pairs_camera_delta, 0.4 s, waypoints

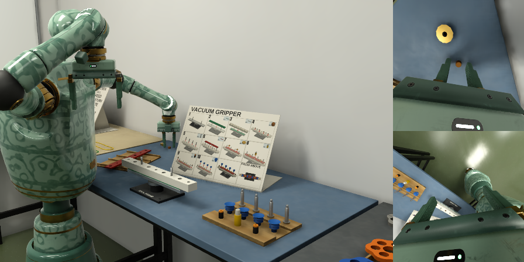R -273 -73 1190, 1 97 23, -100 3 -9, 110. L -137 71 2185, 0 97 24, 100 1 -5, 36. Base. Camera 586, -1 -97 -23

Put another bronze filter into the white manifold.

R: position x=+0 y=+0 z=+0 rotation rx=+0.1 ry=+0.1 rz=+0.1 | L: position x=+0 y=+1 z=+0 rotation rx=+0.1 ry=+0.0 rz=+0.0 grip=-36 | base forward=+0 left=+0 turn_left=+0.0
